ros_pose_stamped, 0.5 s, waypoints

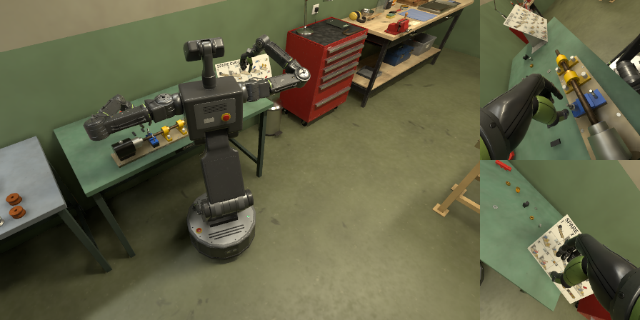R 401 -319 1157, 0 1 -100, 87 50 1, 34, tips 15 22 124, 21 71 125, 4 71 125, -12 72 122, -28 74 109. L 275 352 971, 0 0 -100, -36 93 0, 13, tips 15 -27 124, 15 -67 126, 6 -43 74, -10 -41 65, -21 -39 59. Base. Camera -1131 228 1980, 67 -22 -71, -31 -95 0
right_pose: {position: {x: 0.4015, y: -0.3187, z: 1.1574}, orientation: {x: 0.502, y: 0.865, z: 0.004, w: 0.000}}
right_gripper: {position: 0.0341}
right_thumb: {thumb_x: 0.0148, thumb_y: 0.0220, thumb_z: 0.1243}
right_index: {index_x: 0.0210, index_y: 0.0709, index_z: 0.1252}
right_middle: {middle_x: 0.0045, middle_y: 0.0714, middle_z: 0.1254}
right_ring: {ring_x: -0.0121, ring_y: 0.0721, ring_z: 0.1215}
right_little: {little_x: -0.0275, little_y: 0.0737, little_z: 0.1091}
left_pose: {position: {x: 0.2748, y: 0.3525, z: 0.9711}, orientation: {x: 0.182, y: -0.983, z: -0.002, w: 0.002}}
left_gripper: {position: 0.0134}
left_thumb: {thumb_x: 0.0150, thumb_y: -0.0267, thumb_z: 0.1244}
left_index: {index_x: 0.0152, index_y: -0.0669, index_z: 0.1256}
left_middle: {middle_x: 0.0064, middle_y: -0.0433, middle_z: 0.0740}
left_ring: {ring_x: -0.0099, ring_y: -0.0409, ring_z: 0.0654}
left_little: {little_x: -0.0212, little_y: -0.0390, little_z: 0.0594}
base: {forward: 0.0000, left: 0.0000, turn_left: 0.000}

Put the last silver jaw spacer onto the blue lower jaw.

right_pose: {position: {x: 0.4025, y: -0.3193, z: 1.1569}, orientation: {x: 0.502, y: 0.865, z: 0.004, w: 0.000}}
right_thumb: {thumb_x: 0.0146, thumb_y: 0.0223, thumb_z: 0.1241}
right_index: {index_x: 0.0208, index_y: 0.0709, index_z: 0.1258}
right_middle: {middle_x: 0.0045, middle_y: 0.0715, middle_z: 0.1255}
right_ring: {ring_x: -0.0123, ring_y: 0.0718, ring_z: 0.1210}
right_little: {little_x: -0.0273, little_y: 0.0734, little_z: 0.1091}
left_pose: {position: {x: 0.2758, y: 0.3519, z: 0.9709}, orientation: {x: 0.182, y: -0.983, z: -0.002, w: 0.002}}
left_gripper: {position: 0.0131}
left_thumb: {thumb_x: 0.0154, thumb_y: -0.0269, thumb_z: 0.1244}
left_index: {index_x: 0.0151, index_y: -0.0665, index_z: 0.1256}
left_middle: {middle_x: 0.0063, middle_y: -0.0435, middle_z: 0.0740}
left_ring: {ring_x: -0.0099, ring_y: -0.0400, ring_z: 0.0659}
left_little: {little_x: -0.0215, little_y: -0.0391, little_z: 0.0590}
base: {forward: 0.0096, left: -0.0078, turn_left: 0.009}
